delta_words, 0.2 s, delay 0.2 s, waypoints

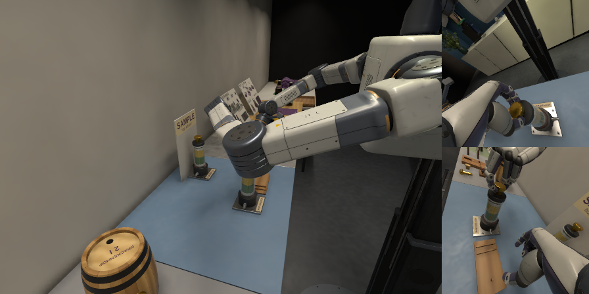R 138 475 933, 8 98 -15, -86 -1 -50, 41, tips 15 8 125, 15 85 126, 6 43 74, -10 40 66, -21 39 60. L 86 405 753, 0 100 1, -100 0 -8, 29, tips 16 -25 124, 24 -69 125, 6 -70 125, -10 -43 56, -22 -41 51. Base. Camera 608, -1 42 91, 100 4 0

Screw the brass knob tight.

R right 0 open 1t500500500i500501500m500500499r500500500l500500499 L down 1 away 1 tipnear 1 cw 29 close 14t498488497i498507499m500507498r500500500l500500500 B500500500
